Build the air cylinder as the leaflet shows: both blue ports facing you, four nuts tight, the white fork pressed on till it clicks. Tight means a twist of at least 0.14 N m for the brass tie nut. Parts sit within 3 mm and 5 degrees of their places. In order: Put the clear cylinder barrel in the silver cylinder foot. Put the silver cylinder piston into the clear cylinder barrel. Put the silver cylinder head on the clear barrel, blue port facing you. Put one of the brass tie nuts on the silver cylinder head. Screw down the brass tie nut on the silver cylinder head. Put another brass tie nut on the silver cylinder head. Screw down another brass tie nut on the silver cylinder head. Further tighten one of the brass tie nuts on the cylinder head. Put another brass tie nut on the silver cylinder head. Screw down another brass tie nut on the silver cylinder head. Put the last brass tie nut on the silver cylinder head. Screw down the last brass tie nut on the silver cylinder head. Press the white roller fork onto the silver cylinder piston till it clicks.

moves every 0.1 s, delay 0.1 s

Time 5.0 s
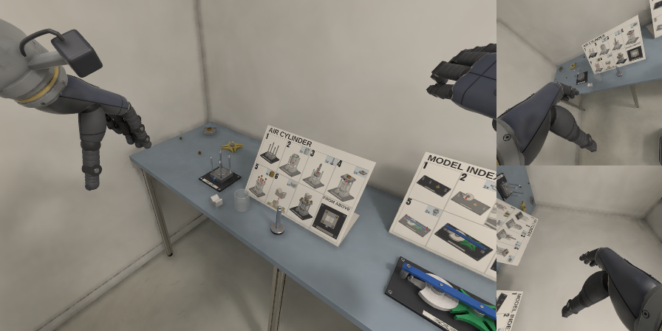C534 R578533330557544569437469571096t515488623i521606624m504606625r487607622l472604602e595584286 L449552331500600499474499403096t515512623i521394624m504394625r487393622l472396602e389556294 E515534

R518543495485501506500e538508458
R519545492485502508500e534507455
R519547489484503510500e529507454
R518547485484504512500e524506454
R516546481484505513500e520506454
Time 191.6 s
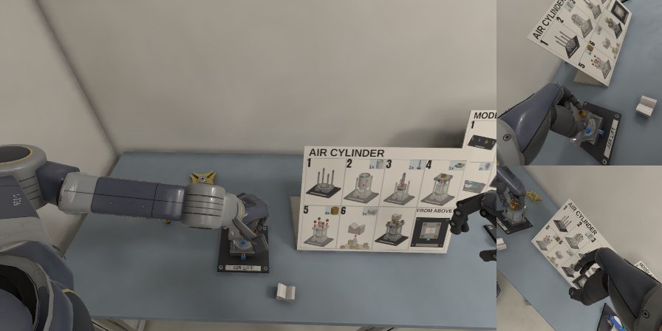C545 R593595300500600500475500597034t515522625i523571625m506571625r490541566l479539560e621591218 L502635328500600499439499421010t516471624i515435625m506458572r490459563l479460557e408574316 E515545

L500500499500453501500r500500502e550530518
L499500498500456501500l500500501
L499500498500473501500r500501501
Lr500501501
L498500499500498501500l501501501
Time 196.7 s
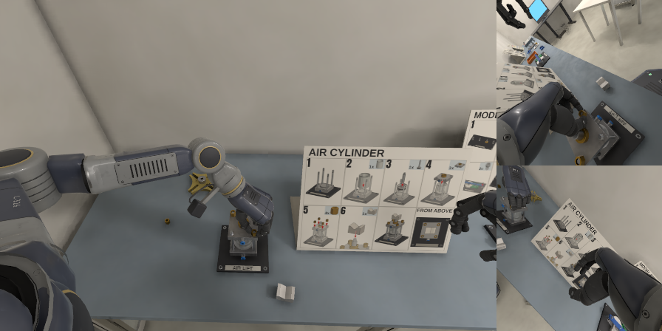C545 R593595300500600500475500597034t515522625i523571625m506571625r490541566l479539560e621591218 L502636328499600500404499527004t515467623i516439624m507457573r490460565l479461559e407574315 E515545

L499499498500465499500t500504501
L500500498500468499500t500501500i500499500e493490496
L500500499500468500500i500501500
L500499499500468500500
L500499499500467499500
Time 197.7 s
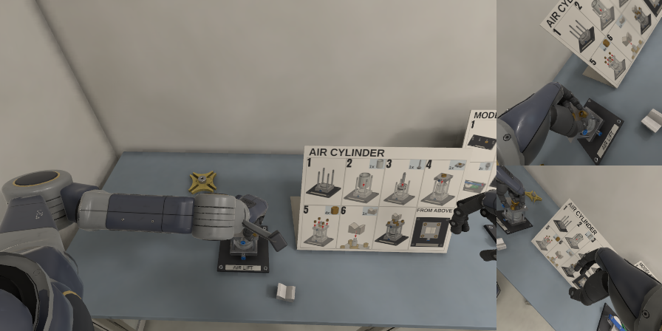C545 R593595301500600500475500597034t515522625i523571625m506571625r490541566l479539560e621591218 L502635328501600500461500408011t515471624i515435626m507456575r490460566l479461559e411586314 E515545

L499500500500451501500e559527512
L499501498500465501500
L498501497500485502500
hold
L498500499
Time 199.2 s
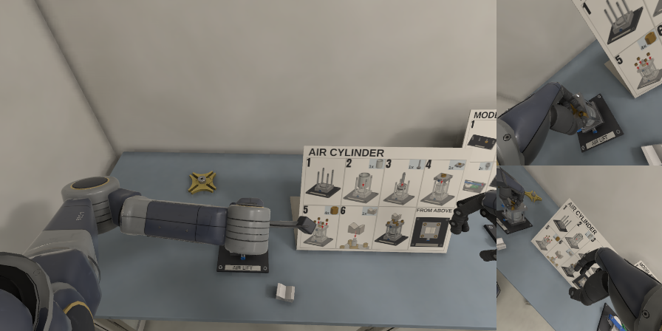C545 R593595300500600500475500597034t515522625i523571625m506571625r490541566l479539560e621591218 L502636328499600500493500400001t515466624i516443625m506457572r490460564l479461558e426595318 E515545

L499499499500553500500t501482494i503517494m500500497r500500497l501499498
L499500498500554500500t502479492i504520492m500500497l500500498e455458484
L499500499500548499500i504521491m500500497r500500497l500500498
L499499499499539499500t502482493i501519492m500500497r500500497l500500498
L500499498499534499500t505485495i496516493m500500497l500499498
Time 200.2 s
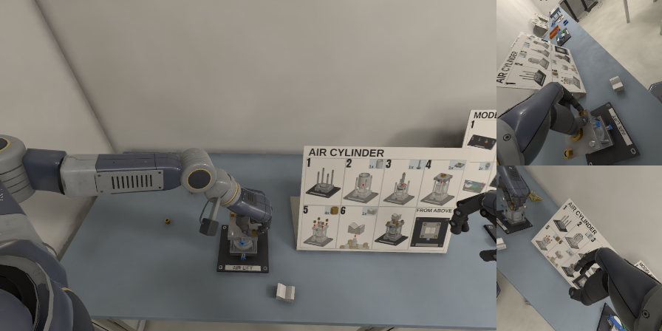C545 R593595300500600500475500597034t515522625i523571625m506571625r490541566l479539560e621591218 L502636328499600501400499503001t518465624i516442625m507457564r491459557l478459552e403567313 E515545

L499499499499533500500t499487496i503517494r499499499
L500499498500521499500t499493498i502511496m500499499r500498499
Lt499496499i501508498
L499499499500501500500i501507498r500499500
Li501506498m500500501r500500501
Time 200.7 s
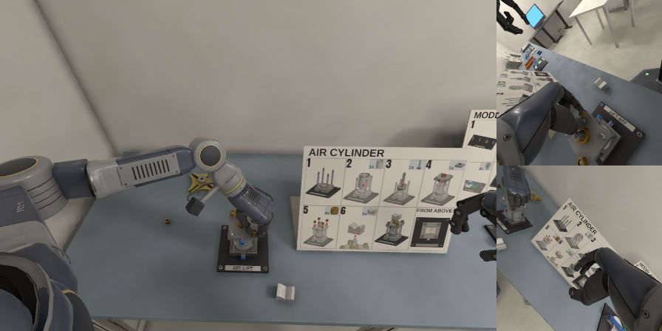C545 R593595300500600500475500597034t515522625i523571625m506571625r490541566l479539560e621591218 L502635328501600500408501539003t516466624i516442626m507455563r490457556l478459551e407579314 E515545

Lt499496499m500501502l500500501
Lt499497499i500505498
Lt500499500i500502500m500500499
L499500499500496500500t500501500i500499500r500500499l500500499
L499500499500481500500t500502500i500498500e490493494
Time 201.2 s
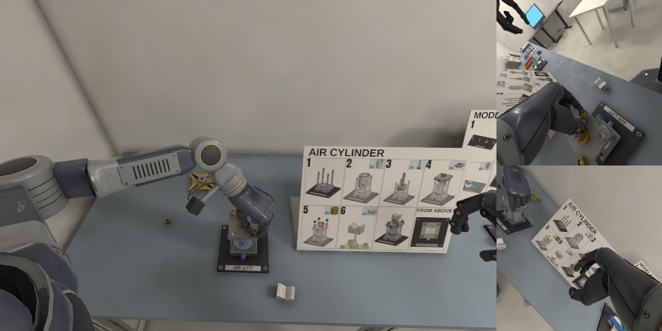C545 R593595300500600500475500597034t515522625i523571625m506571625r490541566l479539560e621591218 L502635328500600500408500539003t516466624i516441626m507455563r490457557l478458552e408579315 E515545

L499500500500465501500t500503500i500497500
L498500499501460500500t500504500i499495500
L499499498501462499500i499495500m500500504r500500503l501501504e490493492
L499499498500463499500t499502500i499497500m500501504r500501504l501501503
L500500499499463500500m500501508r500502507l501502506
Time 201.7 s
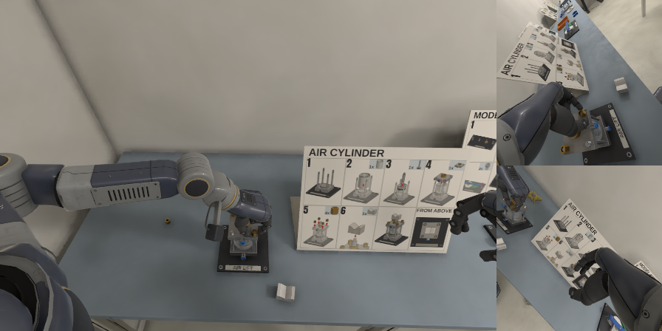C545 R593595300500600500475500597034t515522625i523571625m506571625r490541566l479539560e621591218 L502636328500600500403500478011t516471624i515435626m507455564r490457557l478459553e401573311 E515545

L500499500500462500500m500500504r500501504l500500503
L500499500501460500500m500500502r500499503l500500503
L500499500501455500500m500500502r500500502l500500502
L500499500500450500500
L500499500500448500500e553535516
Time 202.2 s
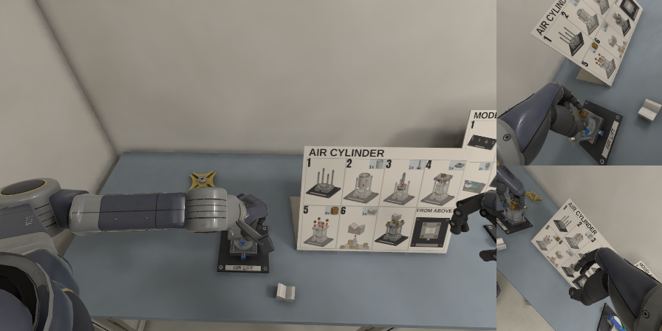C545 R593595301500600500475500597034t515522625i523571625m506571625r490541566l479539560e621591218 L502636328500600499446500416011t515471624i515434626m507456570r490459564l478460558e407588310 E515545

L499500500501452501500m499500502r500500502l501500501
L499500499501471501500m499500502r500500502
L498501498500490501500
Lm500500502r500501501l500501501
hold
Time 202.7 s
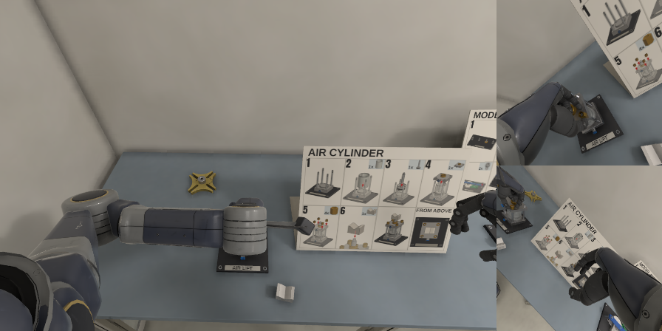C545 R593595300500600500475500597034t515522625i523571625m506571625r490541566l479539560e620591218 L502636328501600500498500400011t515471624i515434626m506457573r490459566l479460559e425600315 E515545

hold
L500500499500498500500
L500499500500488500500e515503504
L500499500500480500500
L500499499500485500500
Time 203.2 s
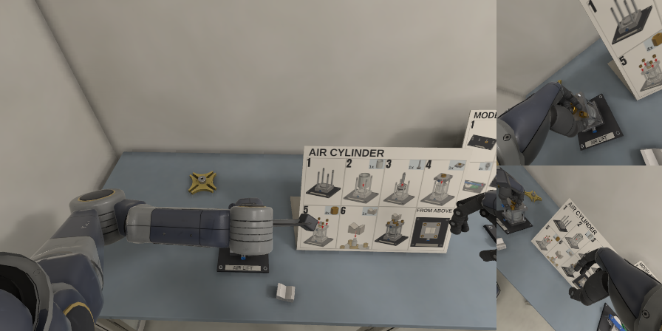C545 R593595300500600500475500597034t515522625i523571625m506571625r490541566l479539560e621591218 L502635328500600500510500401011t515471624i515434626m506457574r490460566l479461560e428601316 E515545

hold
hold
hold
hold
Lt500496500i501506500
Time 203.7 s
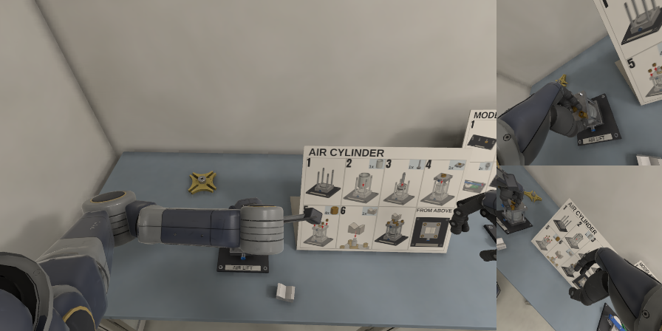C545 R593595300500600500475500597034t515522625i523571625m506571625r490541566l479539560e621591218 L502635328500600500519500402011t515471624i515434626m506457574r490460566l479461560e433602316 E515545

Lt500495500i501507500
L499500499500501500500t500495500i501507500
L499500499500504500500t500499500i500503499
L499500500500515500500t500494498i501508497m500500499r500500499l500499499
L499500500500528500500t501489497i502512496m500500497r500500497l501500497e467485497
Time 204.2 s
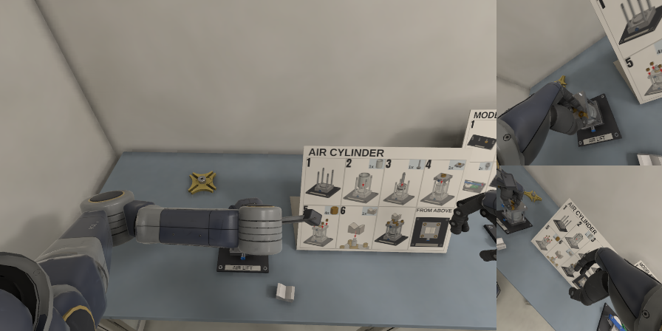C545 R593595300500600500475500597034t515522625i523571625m506571625r490541566l479539560e621591218 L502635328500600500513500401004t515467625i516441626m506457574r490460566l479461560e432602316 E515545

L498499499500541500500t501488496i502512496
L498499499500551500500t501484495i502514495m500500497r500500497l501500497e443470486
L498500499500554500500t501483494i502515494m500500497r500500497l501500497
L498500498499553500500t501482494i503516494m500500497r500500497e457459487
L498500499499546499500t501484494m500500497r500500497l500500498
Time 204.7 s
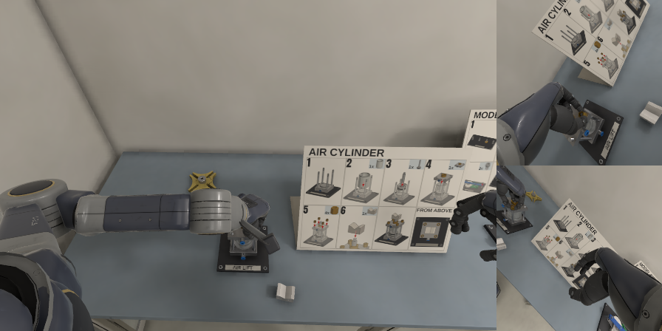C545 R593595300500600500475500597034t515522625i523571625m506571625r490541566l479539560e621591218 L503636328499600500434499425001t516465624i516443625m506456570r490460562l479461556e409589311 E515545

L498500499500538499500t501486495i503516494m500500497r500500497l500500498e484455501
L498500499500535499500t500488496i502514495m500500497l500500498
L499500500499534500500t501489496m500500497r500499497l500499498
L499500500499533500500i502513495m500500497
L499499500500533499500t501490497l500499499e506523501
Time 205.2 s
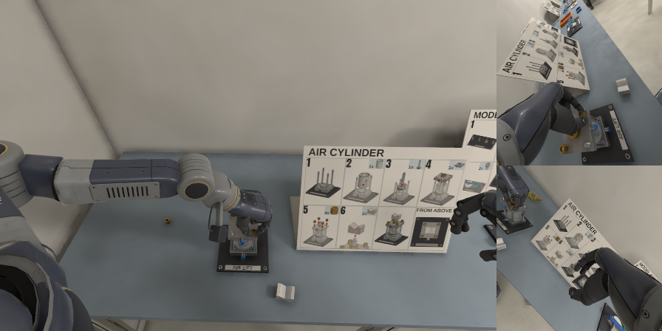C545 R593595300500600500475500597034t515522625i523571625m506571625r490541566l479539560e621591218 L502635328499600500401499486001t516465624i516442625m506456565r491460558l479460552e401568312 E515545

L499499500500535499500t500489496m500499498r499499499l500499499e510537501
L499500500499536499500t500487496i502514495
L499499499499526500500t500486495i502515494r499499499l500499499
L499499499i502516494r500498499
L499499500500502500500t501486495
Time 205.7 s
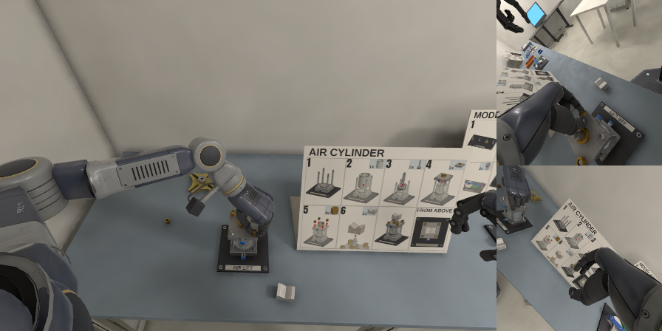C545 R593595300500600500475500597034t515522625i523571625m506571625r490541566l479539560e621591218 L502635328500600500408500539002t516465624i516442625m506455563r490458556l478459551e407579314 E515545

hold
Lt501487496i503515495
Lt500494498i501507498
L499500500500498500500t500501500i500500499
L499500499500486500500t500502500i499498500
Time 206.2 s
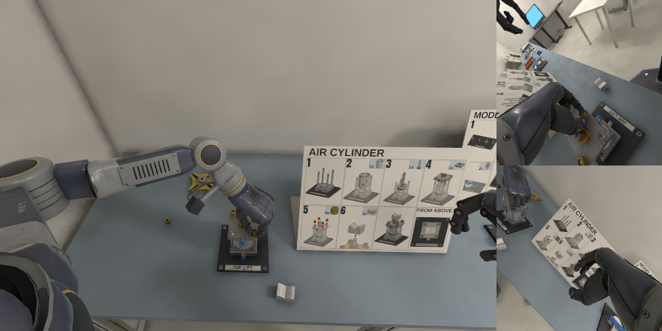C545 R593595300500600500475500597034t515522625i523571625m506571625r490541566l479539560e621591218 L502635328500600500408500539002t516465624i516442626m506455563r490457556l478459551e408580314 E515545

L499500500500469501500t500503500i499497500
L499500499500460501500t500504500i499496500
L499499498500460500500t500503500
L499499498500462499500t500501500e493500493
L500500498500463499500i500499500m500500502r500501501l500501501
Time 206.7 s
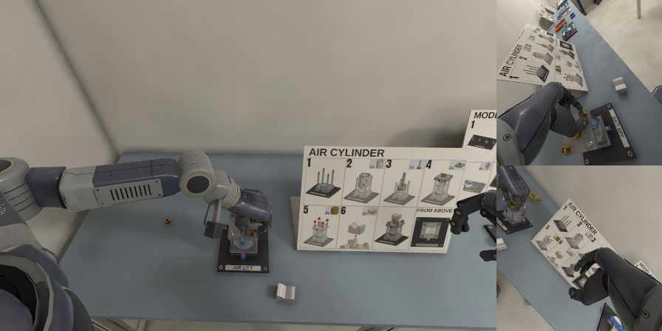C545 R593595300500600500475500597034t515522625i523571625m506571625r490541566l479539560e621591218 L502636328499600500402499480009t516470624i515437625m506455563r490457556l478459551e401576310 E515545

L500500499500461500500t500501500i500499500r500500503l501502503
L500499500501459500500i500499500m500501507r500501504l500502505
L500499500501455500500m500501504r500503504
L499499500500449500500m500501507r500502506
L499499500500445500500m500500505l500499503e555534517
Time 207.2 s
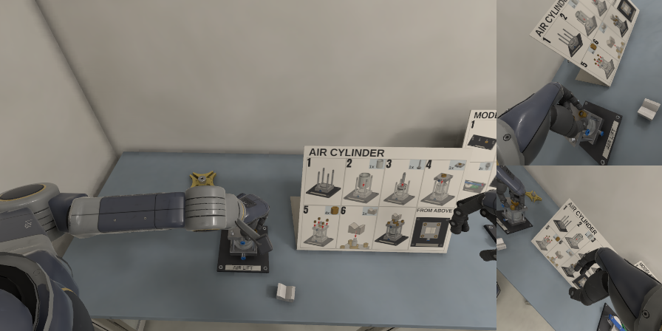C545 R593595301500600500475500597034t515522625i523571625m506571625r490541566l479539560e621591218 L502635328501600499444500417010t516470624i515435625m507456568r490459561l478461555e406589309 E515545

L500500500500444501500m500500505r500500504
L500500499500457501500l501500502
L499501498500479502500r500500502l501500501
Ll500500501
L497500498l500500501
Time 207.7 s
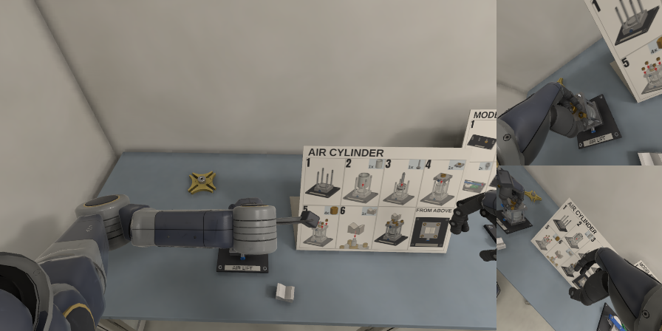C545 R593595300500600500475500597034t515522625i523571625m506571625r490541566l479539560e620591218 L502635328500600500512500401010t516470624i515435625m507457574r490460566l479460558e430603314 E515545

L498500498500500500500
L499500499
hold
hold
Lt499498501i500504500
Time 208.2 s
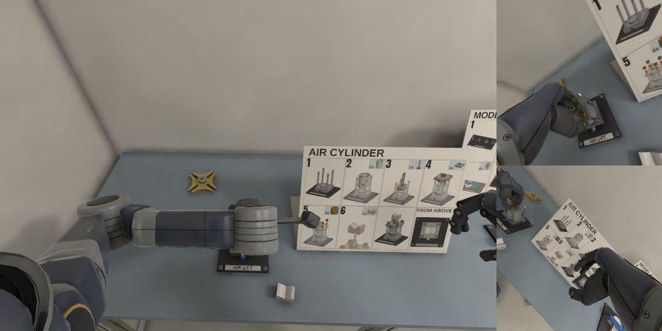C545 R593595300500600500475500597034t515522625i523571625m506571625r490541566l479539560e621591218 L502635328500600500512500401010t516470624i515435625m507457574r490460566l478460559e430604314 E515545

L499500499500501500500t499497501i500505500
L499500499500502500500t499496500
L499500499500503500500t500497500
L499499499500509500500t501491497i501509497r500500499e490493501
L499499500500516500500t502481493i503518493m500500497r500500497l501500498
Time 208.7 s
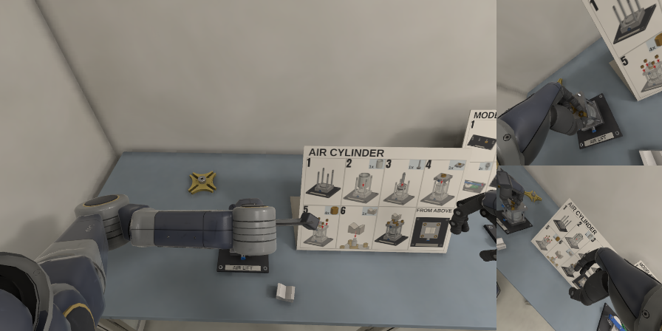C545 R593595300500600500475500597034t515522625i523571625m506571625r490541566l479539560e621591218 L502636328500600500507500400004t515467624i516440626m507457574r490460566l478460559e430603314 E515545

L499499500500524500500t503473489i505526488
L499499500500531500500t503474489m500500497r500500497l501500497e463482493
L499499500500537499500t503474488i505525488m500500497r500500497
L499499499500540499500t503474489i504523489m500500497r500500497l500500498e458474487
L499499499500541500500t503476490i504522490m500500497r500500497l500500498
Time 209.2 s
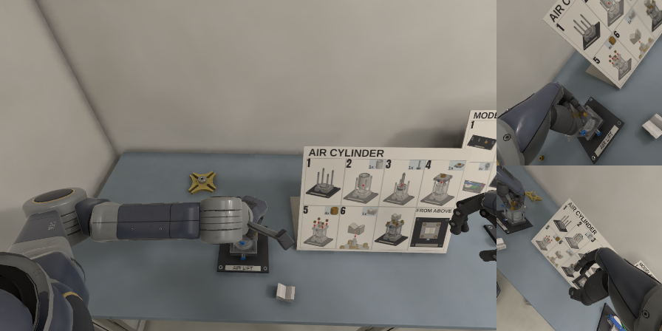C545 R593595301500600500475500597034t515522625i523571625m506571625r490541566l479539560e621591218 L502636328500600500454499411000t515465624i516443625m507456570r490460562l479460556e414595312 E515545

L499499499500539500500t503478491i504521491m500500497r500500497l500500498
L499499500500524499500t504479492i502520491m500500497l500499498
L499499500500508499500t504481493i503518492m500500497r500499497l500499498
Lt503482493i503517493m500500497l500499498e499496501
Lt503483494i501516493m500499498l500499498
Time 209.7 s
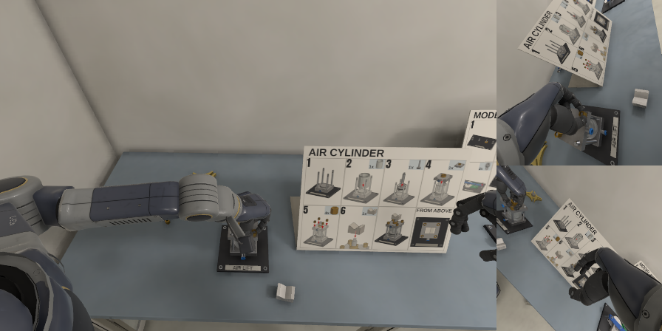C545 R593595301500600500475500597034t515522625i523571625m506571625r490541566l479539560e621591218 L502636328500600500420500440000t515465624i518443625m507456565r490460558l479459553e402584308 E515545

Li502515494m500499498r499499499
Lt502487496i502512496
Lt501495499i501504499m500501500r500499500
L499499499500496500500t500501500i500499500m500501501r501501501l500501501
L499500499500479500500t500502500i500498500
L499500499500462500500t500503500i499497500
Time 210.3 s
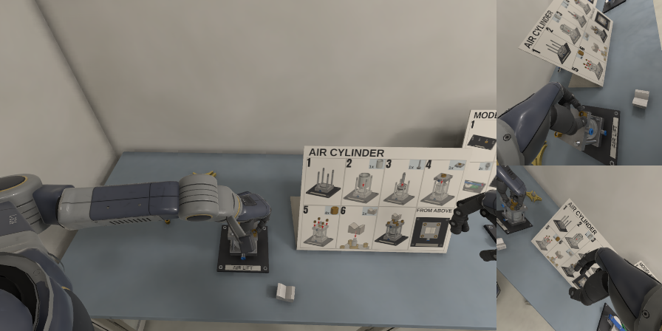C545 R593595301500600500475500597034t515522625i523571625m506571625r490541566l479539560e621591218 L502636328500600500421500438002t514466624i517441625m507456563r490459557l478459551e403584309 E515545

L499499500500453500500t500503500i499497500e540533513
L500499500501450500500
L500500499501450500500t500502500m500500501e557527515
L500500498500454500500m500500502r500500501l500500501
L499500498500471501500i500499500m500501503r500501502
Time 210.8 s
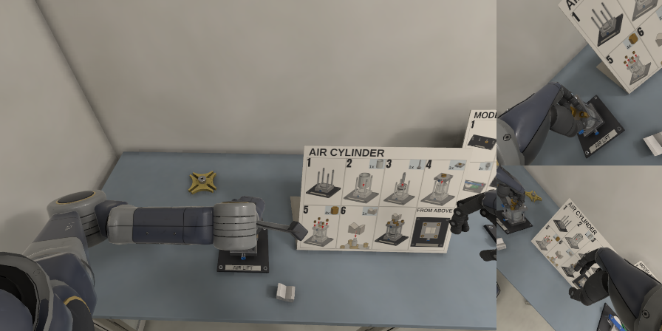C545 R593595301500600500475500597034t515522625i523571625m506571625r490541566l479539560e621591218 L502635328501600500492500400008t514470624i516438625m507456564r491460558l478460552e424600314 E515545

Lt501501500i500499500m500502504l500500503
Li500499500m499500507r499499504l500500503
Li500499500r499500504l500500503
L499499499500500500500l500500503
Lm500499503r500500502
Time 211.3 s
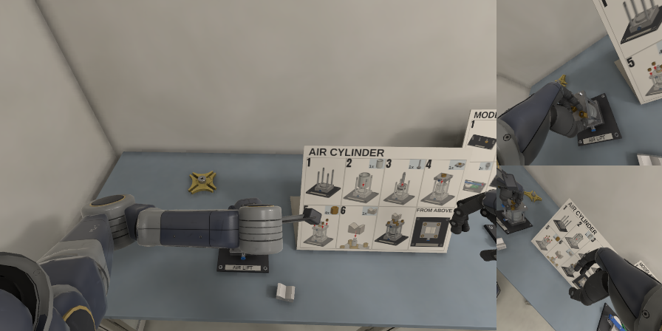C545 R593595300500600500475500597034t515522625i523571625m506571625r490541566l479539560e621590218 L502635328500600500518500402009t515471624i516436625m506457571r490460562l478460556e433604315 E515545

Lt500496500i500504500r500499503l501501503
hold
L499500499500501500500i500504500r500500502
L499500499500502500500t500496500i500504500
L499500500500505500500t500497499i500504499
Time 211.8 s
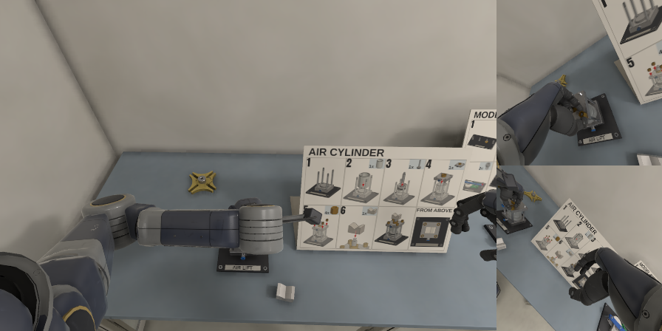C545 R593595300500600500475500597034t515522625i523571625m506571625r490541566l479539560e621591218 L502635328500600500517500402005t515467624i516439625m506457574r490460566l479461559e433604315 E515545

L499500500500510500500t501486496i502514495m500500498r500500498l500500498
L499500499500516500500t502481493i503519492m500500497r500500497e480490500
L499499499500523499500t501486495i502513495l501500497
L499499500500529499500t501486495i502513495m500500497r500500497
L498499500500532500500m500500497r500500497l501499498e462482491
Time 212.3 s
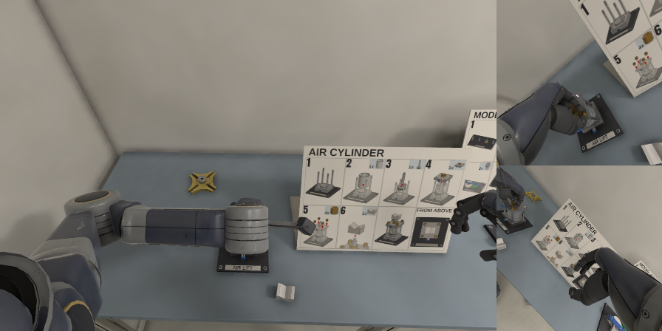C545 R593595300500600500475500597034t515522625i523571625m506571625r490541566l479539560e621591218 L502636328500600500493500400001t515465624i516442625m506456571r490460564l479461557e424600314 E515545

L499499499501534500500t502483494i503515494m500500497l500500498
L499499499500535500500t501481493i503518493m500500497r500500497l500500498e466476490
L499499500500527499500t502479492i504520492m500500497l500500498
L499499500500512499500t502477491i504523490m500500497r500499497l500499498
Lt502476490m500500497l500499498
